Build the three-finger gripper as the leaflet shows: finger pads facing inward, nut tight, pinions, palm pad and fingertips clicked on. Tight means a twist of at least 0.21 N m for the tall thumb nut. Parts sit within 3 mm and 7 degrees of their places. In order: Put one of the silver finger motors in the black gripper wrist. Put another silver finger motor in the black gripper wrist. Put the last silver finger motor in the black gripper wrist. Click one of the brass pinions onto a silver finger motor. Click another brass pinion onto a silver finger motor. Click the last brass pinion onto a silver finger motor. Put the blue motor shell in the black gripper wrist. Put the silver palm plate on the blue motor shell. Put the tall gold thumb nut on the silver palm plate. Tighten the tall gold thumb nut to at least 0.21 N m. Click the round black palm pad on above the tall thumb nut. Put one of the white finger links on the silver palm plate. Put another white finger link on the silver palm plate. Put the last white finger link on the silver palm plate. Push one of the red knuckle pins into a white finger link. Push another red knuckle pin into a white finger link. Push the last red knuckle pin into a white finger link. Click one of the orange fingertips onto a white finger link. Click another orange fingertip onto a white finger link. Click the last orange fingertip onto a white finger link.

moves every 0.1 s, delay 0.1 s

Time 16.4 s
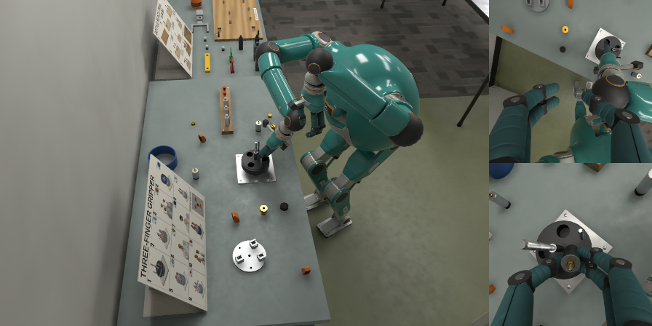C550 R519764487458589516564516575013t500483644i512517646m488510644e523696547 L551700457500600501454499589033t500526645i512475647m488475647e611677431

R500504499
R500499499
R500494499
R501489500
R501487500t500516493
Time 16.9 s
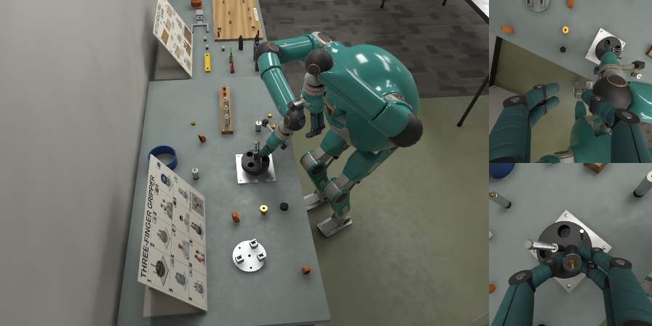C550 R519763487459589517563515576013t500484644i512518647m488511645e524696547 L551700457500600501454499589033t500526645i512475647m488475647e611677431

R500488500
R500493500
hold
Rm500491496
Rt500515493
Ri500483494
R500504500500500501500
R500507500499500502500e502498499
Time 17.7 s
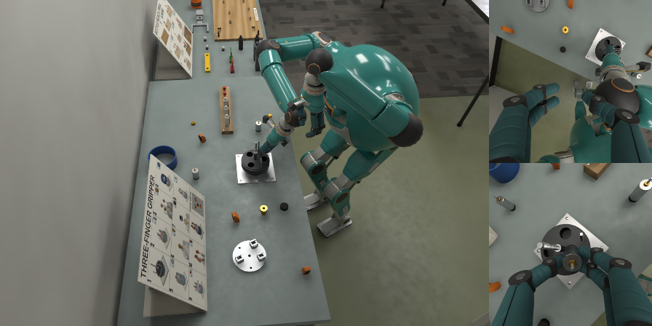C550 R519759487459589517563515576013t500484644i512518647m488511645e524693548 L551700457500600501454499589033t500526645i512475647m488475647e611677431

R500508500e501500499
R500505500
R500504500
hold
hold
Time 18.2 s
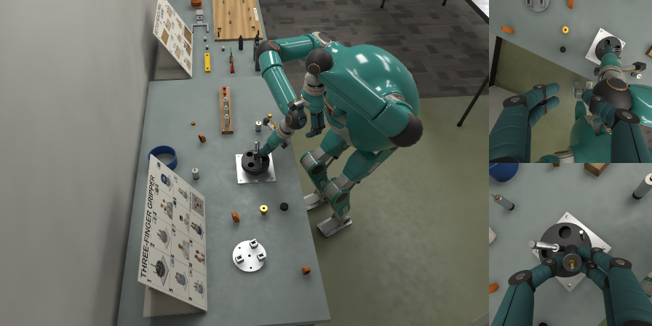C550 R519762487457589516563517576013t500484644i512518647m488511645e524694547 L551700457500600501454499589033t500526645i512475647m488475647e611677431

hold
R500506500
R500511500
R500511500
R500509500
